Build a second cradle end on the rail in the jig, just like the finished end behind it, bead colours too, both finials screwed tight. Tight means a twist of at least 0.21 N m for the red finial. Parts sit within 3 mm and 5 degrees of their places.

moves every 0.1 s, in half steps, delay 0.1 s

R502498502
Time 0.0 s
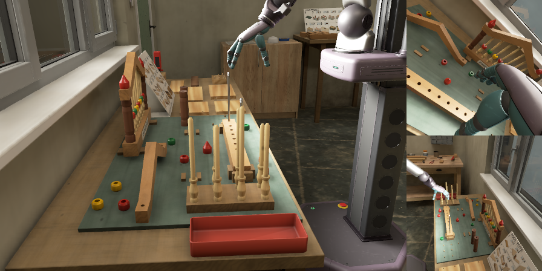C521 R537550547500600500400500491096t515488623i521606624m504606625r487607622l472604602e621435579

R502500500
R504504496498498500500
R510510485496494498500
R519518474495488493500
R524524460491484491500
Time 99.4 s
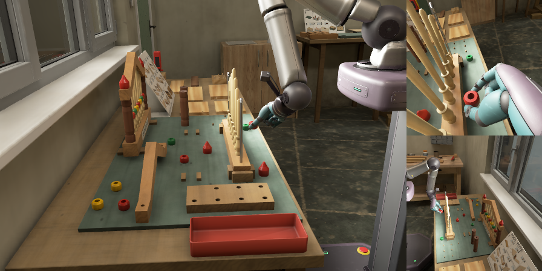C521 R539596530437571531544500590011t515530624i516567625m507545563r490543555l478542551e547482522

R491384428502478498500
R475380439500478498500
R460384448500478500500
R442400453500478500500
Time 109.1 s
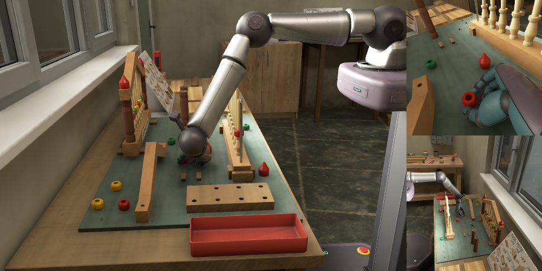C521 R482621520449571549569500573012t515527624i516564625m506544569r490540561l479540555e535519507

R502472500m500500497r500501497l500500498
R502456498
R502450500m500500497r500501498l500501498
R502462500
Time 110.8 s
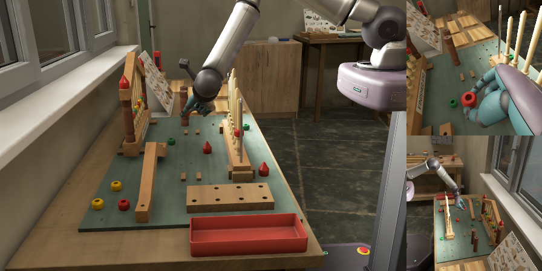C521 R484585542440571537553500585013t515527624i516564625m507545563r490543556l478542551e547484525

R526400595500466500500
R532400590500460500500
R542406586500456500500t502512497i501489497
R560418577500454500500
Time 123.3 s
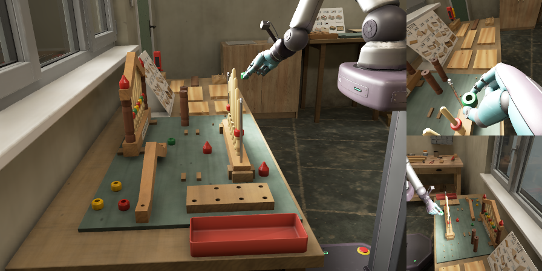C521 R537562579430571509512500599013t516527624i516564625m507545562r490543555l478542551e605447546

R435454429500516500500e471482441
R449486444498514500500
R466508464498510500500
R485516483
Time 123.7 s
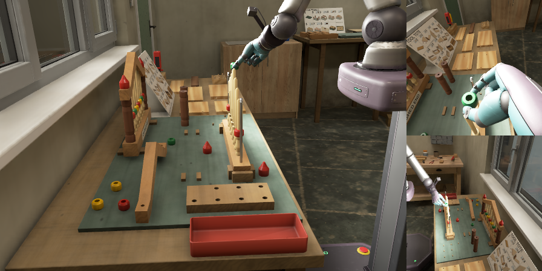C521 R528553568431571515520499598013t516527624i516564625m507545562r490543555l478542551e600442533

hold
hold
hold
hold
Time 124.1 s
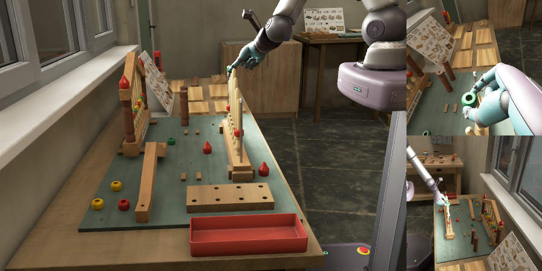C521 R525555565431571516523500597013t516527624i516564625m507545562r490543555l478542551e596444535

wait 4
R502504498
R504510496
R504518494
R504526496
R502534498
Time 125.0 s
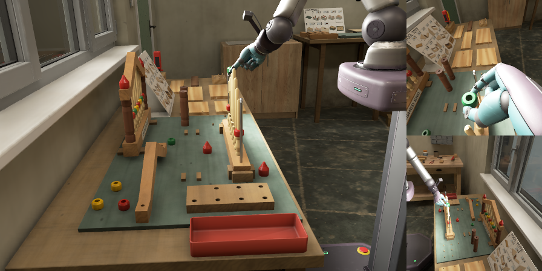C521 R525557564431571516523500597013t516527624i516564625m507545562r490543555l478542551e595444536

R500544500
R502560498
R502574498
R502584498
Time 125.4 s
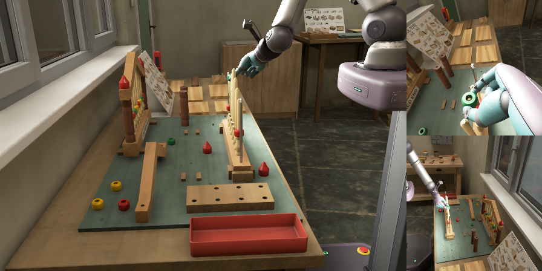C521 R525564564431571516523500597013t516527624i516564625m507545562r490543555l478542551e589450541

R500588502
R500590502e437590553
R500590500e440592547
R500582498e448586538
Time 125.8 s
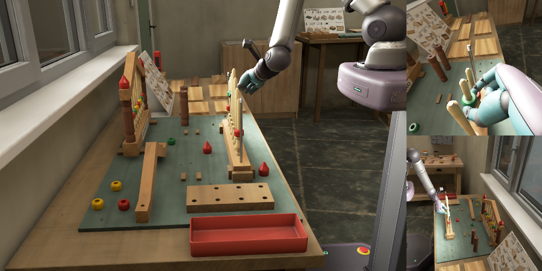C521 R525579564431571516523500597013t516527624i516564625m507545562r490543555l478542551e577463551

R502570498e457574526
R502544498e475548517
R504520498
hold
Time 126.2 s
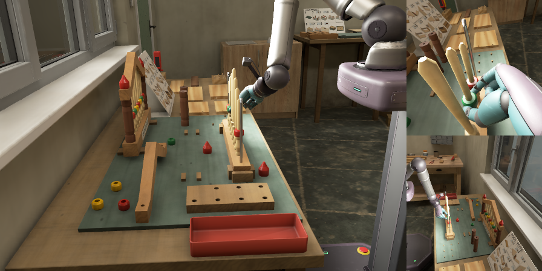C521 R524592564431571516523500597013t516527624i516564625m507545562r490543555l478542551e570476556

hold
Rt500509498i501491498
Rt500503499i500497499
Rt500499500i500501500
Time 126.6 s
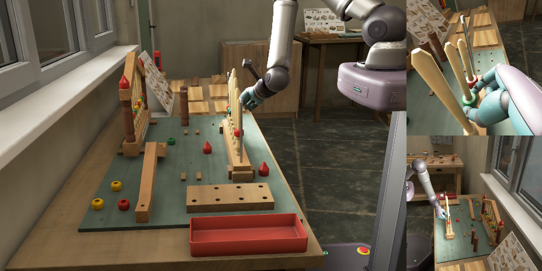C521 R525593564431571516523500597013t516527624i516564626m507545562r490543555l478542551e569477556

Rt500497500i500503500
Rt500496500i500504500
Rt500496500
Rt500499500i500504500m500499503r500498502l500499502
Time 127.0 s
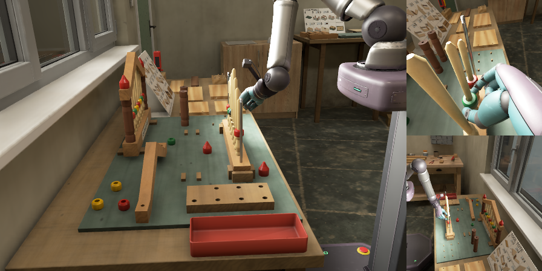C521 R525593564431571516523500597018t516523624i515568626m507545562r490543555l478542551e569477556

Rt499500500m500498507r500499504l500499503
Rm500498508r500498507l501498506
Rm499499507l500499504
R504498498m499500505r500499503l500500502
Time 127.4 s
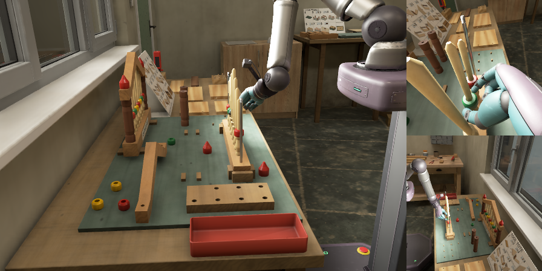C521 R525593564431571516523500597020t516522624i515571626m507543569r490542560l478540554e569477556

R516488497r500500502l500500502
R532474493r500500502
R555454489
R573440481r500500502l501500501
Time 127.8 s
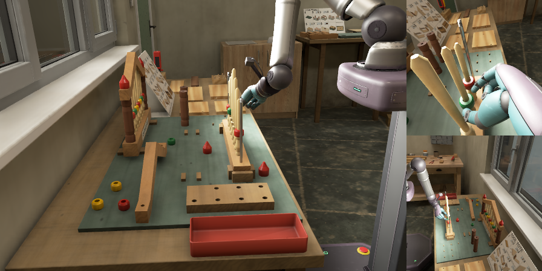C521 R527591564431571516523500597020t515522624i516571626m506543573r490541564l478540558e571475556

R580426468
R574418451l500500501
R555408434
R532400423l500499501e560402413
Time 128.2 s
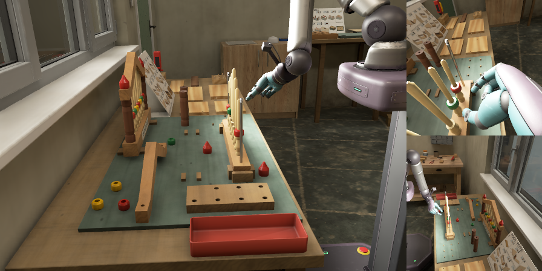C521 R539579559431571516523500597020t515522624i516571626m506543573r490541566l479540559e579463552

R502398416500494500500e577398397
R480402413498484498500e593402388
R464414416496470496500
R453428424496460494500
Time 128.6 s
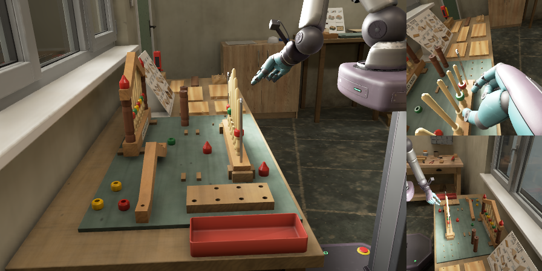C521 R541562545431571514521500598020t515522624i516571626m506543573r490541566l479539560e591446535

R447444431496454494500
R443456437494452494500t500499500i500501500
R441466441494450494500
R441472443496450492500
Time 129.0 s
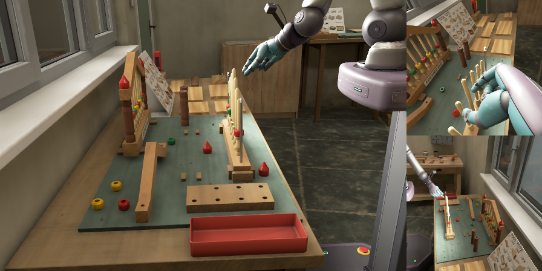C521 R531551530433574493492503600020t515522624i516572626m506543574r490541566l479539560e607437520

R440480449498452492500
R438486453498452492500t500499500i499501500
R436494457496452492500
R432498457498452492500t500499500
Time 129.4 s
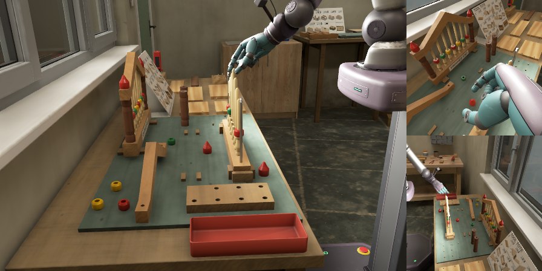C521 R522548521441577476467505594021t515521624i516572626m506543574r490541566l479539560e611435517

R430500457498452494500
R428500457500452494500t500499500i500501500
R428502459500452492500
R428506461500452492500t500499500
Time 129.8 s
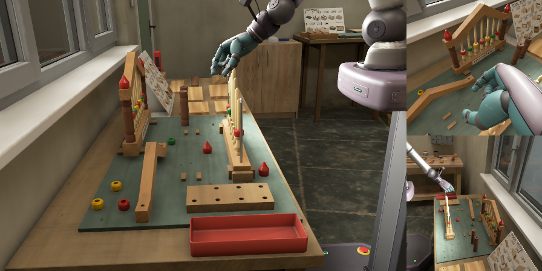C521 R511548513454579460442508581023t515521624i515573626m506543574r490541566l479539560e605437523

R428514459500452492500t500499500
R426520459500454494500t500499500i500501500
R424526456502454494500t500499500
R422530454502454494500t500498500i500501500
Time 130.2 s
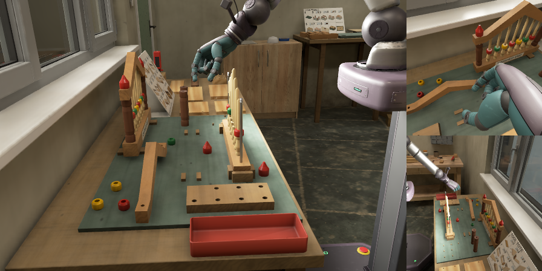C521 R497551504473581448420511559024t515520624i515574626m506543574r490541566l479539560e595442528

R420534452504452494500
R420536448504452494500i500501500
R416542448504452494500e401558481
R412548446504454494500t500499500e397568475
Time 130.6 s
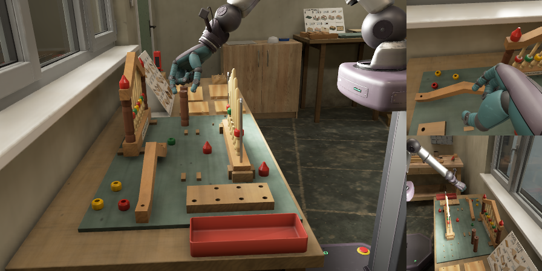C521 R483557496493583445407514533026t515518624i515575626m506543574r490541566l479539560e579450529

R407558444506456496500e393584473
R405566442506458496500
R405574442506464498500
R407580440504472498500
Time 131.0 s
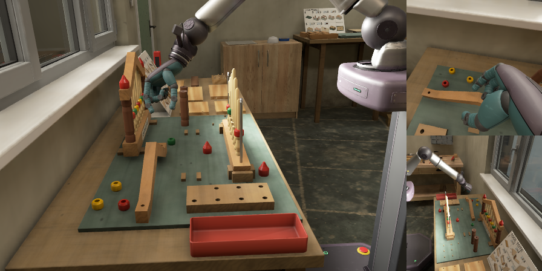C521 R467568486510585448402517508027t515517624i515576626m506543574r490541566l479539560e560463525

R413586438
R421592438
R429598437500500502500
R439602435
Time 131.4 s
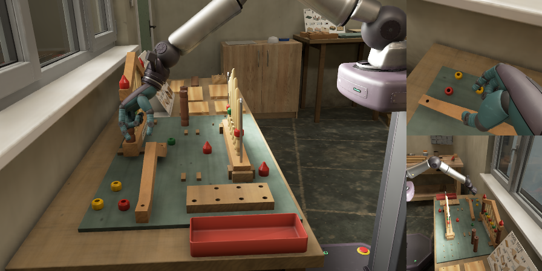C521 R452583475517585451402518498027t515517624i515576626m506543574r490541566l479539560e545483517

R451606432
R465604434
R481592443
R490574453
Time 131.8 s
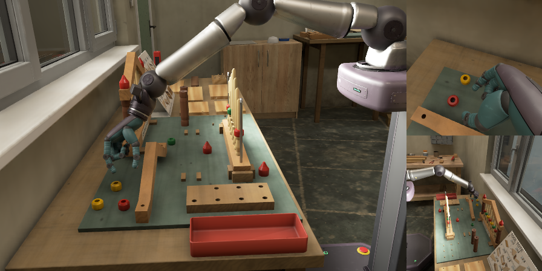C521 R445600465517586451402518497027t515517624i515576626m506543574r490541566l479539560e537504507

R497544472
R501520488
hold
hold
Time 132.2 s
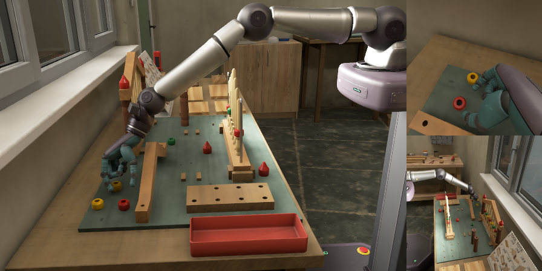C521 R443610459516586451401517498027t515517624i515576626m506543574r490541566l479539560e535514502

R504514492
R505530484498500500500
R507544474
R507544474
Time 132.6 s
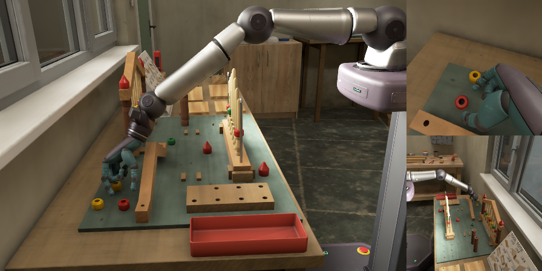C521 R443612457516585451402517498027t515517624i515576626m506543574r490541566l479539560e535516501

R509538476
R507530482
R504516490
hold
